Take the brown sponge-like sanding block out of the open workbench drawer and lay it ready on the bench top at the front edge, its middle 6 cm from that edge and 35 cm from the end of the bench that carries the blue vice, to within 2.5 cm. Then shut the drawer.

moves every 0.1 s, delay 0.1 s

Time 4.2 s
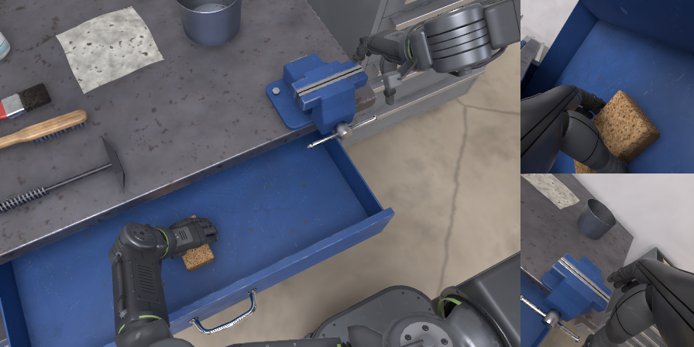C563 R547649372500600500455500589081t513490603i518589604m503589605r489590602l476588586e632600370 L463736324493599514411500455081t513510603i518411604m503411605r489410602l476412586e473656253

Lt500496501m500505500r500505500
Lt500494500i500505500m500505500r500505500
Lt500494500i500505500m500505500r500505500l500503502
Lt500495500i500505500m500505500r500505500l500504502
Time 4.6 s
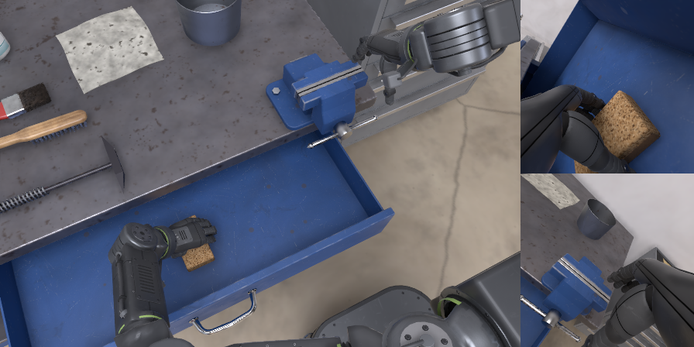C563 R547649372500600500455500589081t513490603i518589604m503589605r489590602l476588586e632600370 L463736324493599514411500455074t513504604i518418605m503417605r490417602l476415588e473656253

Lt500494500i500505500m500505500r500505500
Lt500494500i500505500m500505500r500505500l501503501
Lt500495500i500505500m500505500r500505500l501503501
Lt500494500i500505500m500505500r500505500
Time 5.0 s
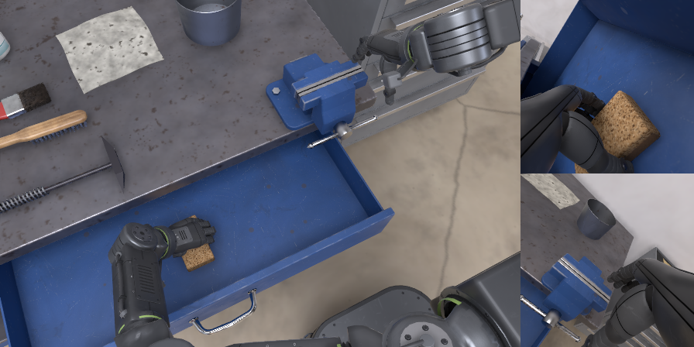C563 R547649372500600500455500589081t513490603i518589604m503589605r489590602l476588586e632600370 L463736324493599514411500455062t513498604i518424605m503423605r490422602l476419590e473656253

L501498500t500499500i500501500m500505500r500505500l500505502
L501489500t500494500i500502500m500501500r500502500l500507502
L501478500t500484500i500507500m500502500
L504463502t500474498i500512500m500504500r500502500
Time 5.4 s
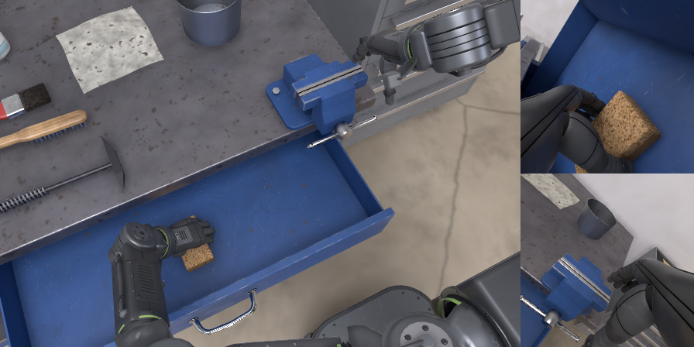C563 R546649372500600500455500589081t513490603i518589604m503589605r489590602l476588586e632600370 L463735324493599514411500455059t513497604i518426605m503426605r490426602l477426592e473655252

L509451504t500473497i500513500m500506499r500503500
L519443509i500514499m500508499
L528440513e499481490
L535442517
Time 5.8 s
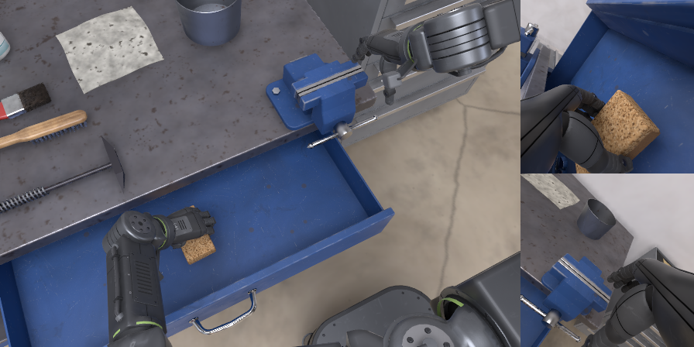C563 R547649371500600500455500589081t513490603i518589604m503589605r489590602l476588586e632600370 L465722326493599514411500455057t514495605i518426605m503425605r489426602l477427592e473651248

L539444519m500507499
L538449518
L535455516
L530462513
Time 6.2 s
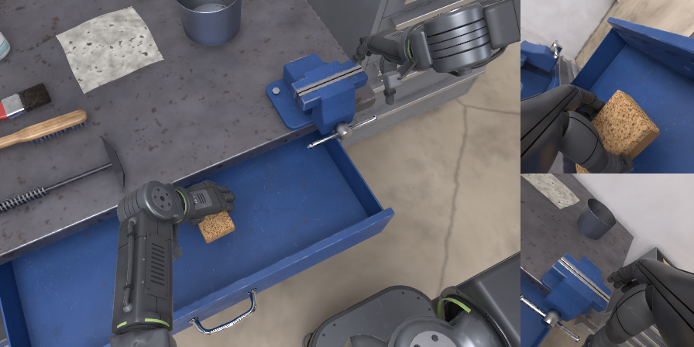C563 R547649372500600500455500589081t513490603i518589604m503589605r489590602l476588586e632600370 L477703332492599514411499455057t514495605i518426605m503426605r489426602l477427592e473646247

L525470510
L517481506
L509490503t498474496
hold
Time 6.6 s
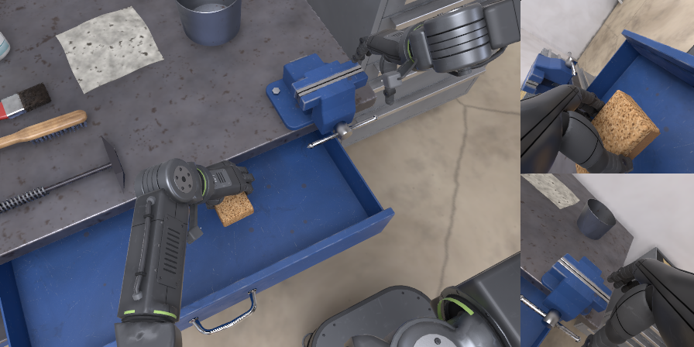C563 R547649372500600500455500589081t513490603i518589604m503589605r489590602l476588586e631600370 L485693336492599514411500455057t514495605i518426605m503426605r489426602l477427592e473644248

hold
hold
L500499510
L499499522
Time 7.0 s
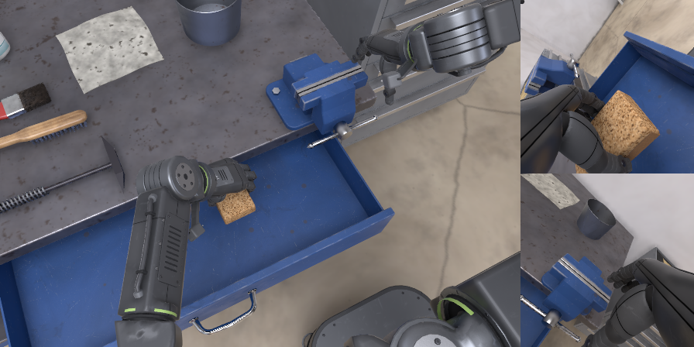C563 R547649371500600500455500589081t513490603i518589604m503589605r489590602l476588586e631600370 L486692336493599514411500455057t513495604i518426605m503426605r489426602l477427592e473644249

L496499537
L494499548
L492498555e501499557
L491497559
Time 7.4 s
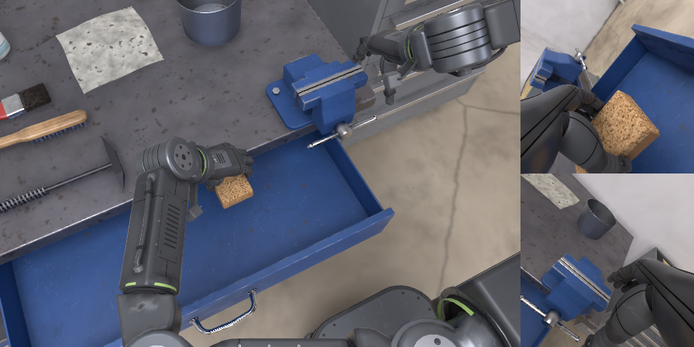C563 R547649372500600500455500589081t513490603i518589604m503589605r489590602l476588586e631600370 L484692348493599514411500455057t513495604i518426605m503426605r489426602l477427592e472645263

L492498558
L495501553
L497508543
L497514532501499501500
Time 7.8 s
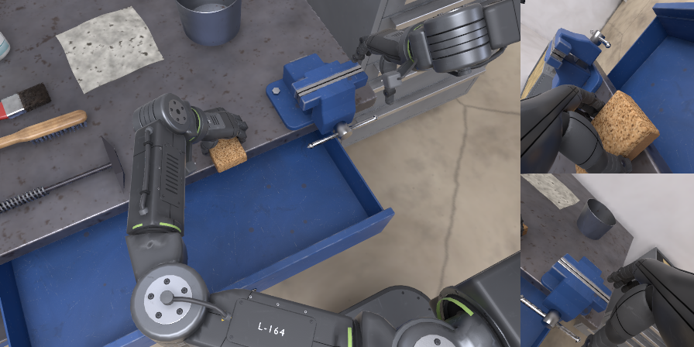C563 R547649372500600500455500589081t513490603i518589604m503589605r489590602l476588586e632600370 L481692367494599513411500455057t513495604i518426605m503426605r489426602l477427592e475645282

L498516519
L499514510
L500509503
hold
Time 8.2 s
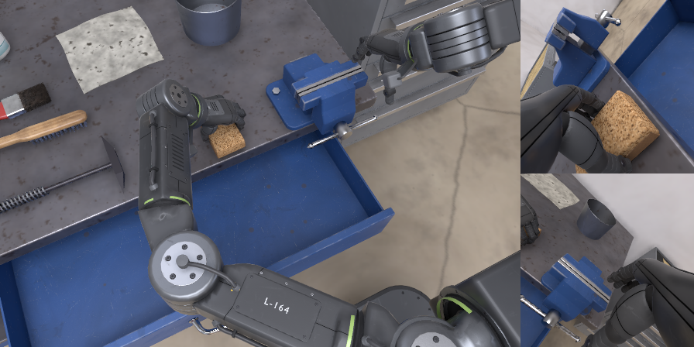C563 R547649372500600500455500589081t513490603i518589604m503589605r489590602l476588586e631600370 L480697374493599514411500454057t513495604i518426605m503426605r489426602l477427592e477648288

hold
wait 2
Lt501474497i499514500l500502501
L501500499t500487499i500507500m500504499r500502500l500501500
Lt499500500i501500500m500501500r500501500l500501500
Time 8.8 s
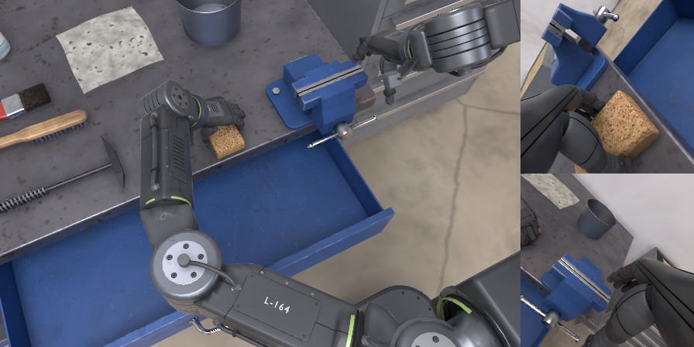C563 R547649372500600500455500589081t513490603i518589604m503589605r489590602l476588586e631600370 L479698374493599514411500454057t513495605i517426605m503426605r489426602l477426592e477648288

Lt500501500i500499500m500499500r500499500l500499500
Lt500501500i500498500m500498500r500498500
Lt500501500i500498500m500497500r500497500l500498500
Lt500502500i500497500m500497500r500497500l500497499
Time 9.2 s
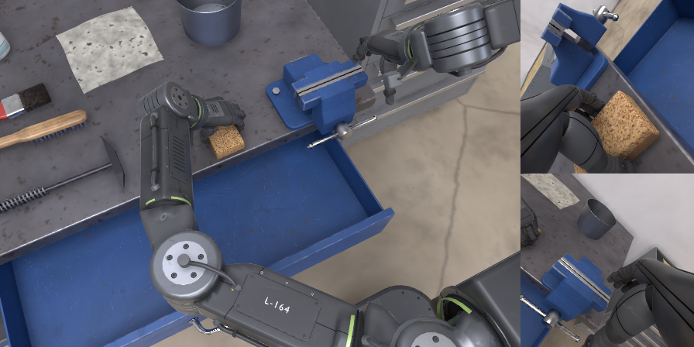C563 R547649372500600500455500589081t513490603i518589604m503589605r489590602l476588586e631600370 L479698374493599514411500454061t512498604i518424605m503424605r489424602l477425592e477648288

Lt500508500i500493500m500492500r500492500l500492497
Lt500512499i500489500m500488500r500490500l500489495
Li500492500
Li500494499r500494500l500494497
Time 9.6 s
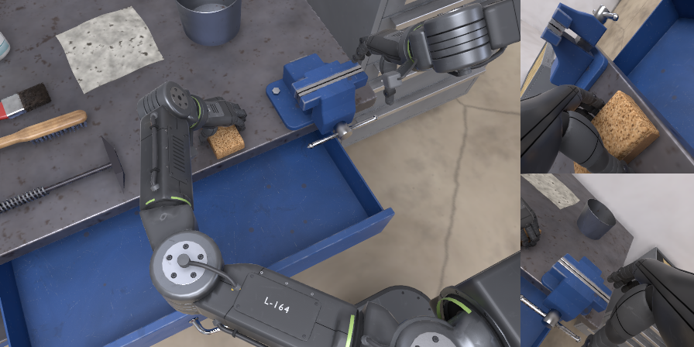C563 R547649372500600500455500589081t513490603i518589604m503589605r489590602l476588586e631600370 L479698374493599514411500454081t512508604i518414605m503414605r489415602l477416588e477648288

hold
hold
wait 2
L502494498
L504487496
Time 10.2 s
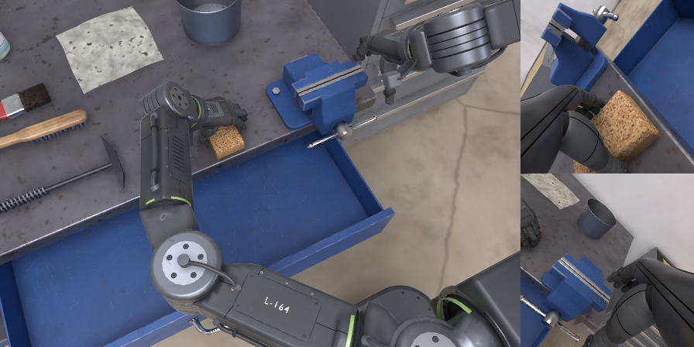C563 R547649372500600500455500589081t513490603i518589604m503589605r489590602l476588586e631600370 L479698374493599514411500454081t512511603i518410604m503411605r489410602l477412586e477648288

L508479489500501500500e496488489
L513472479501502500500
L520474466503506500500
L527484454506512500500
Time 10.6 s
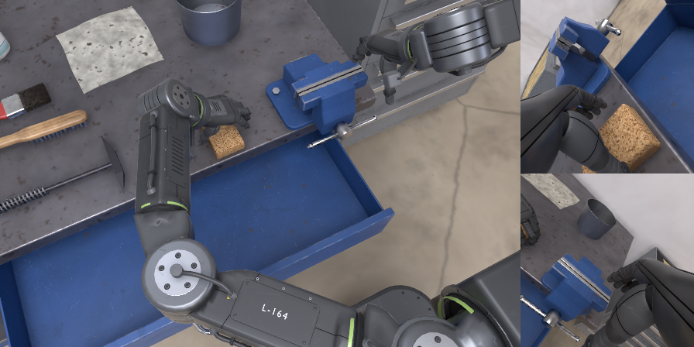C563 R547649372500600500455501589081t513490603i518589604m503589605r489590602l476588586e631600370 L482692370493599515410500455081t512511603i518410604m503411605r489410602l477412586e476645284

L532495445508517499500
L533504441509520499500
L533509440509521499500
L533511441510521499500
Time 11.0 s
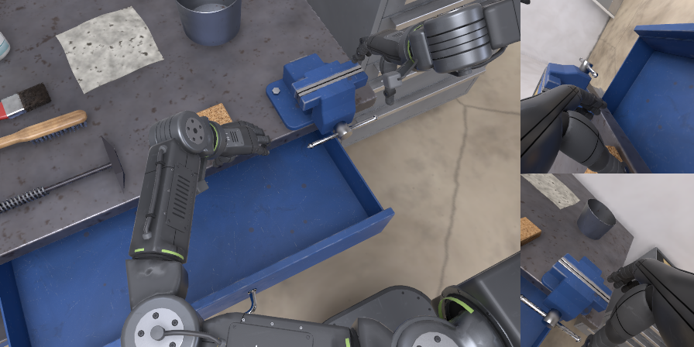C563 R547649371500600500455500589081t513490603i518589604m503589605r489590602l476588586e631600370 L493690350497596527403504475081t512511603i518410604m503411605r489410602l477412586e472646262

L533512441510522498500
L532513440510522498500
L530513439510522498500
L528513438510521499500
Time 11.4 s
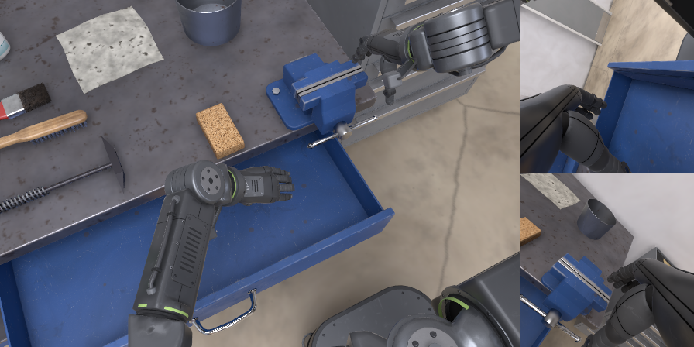C563 R547649372500600500455501589081t513490603i518589604m503589605r489590602l476588586e631600370 L502694334504593537400506497081t512511603i518410604m503411605r489410602l477412586e473646249

L527514438510521499500
L527515438509522499500
Re499501499 L527516438509522499500e517493457
L526515438510522499500
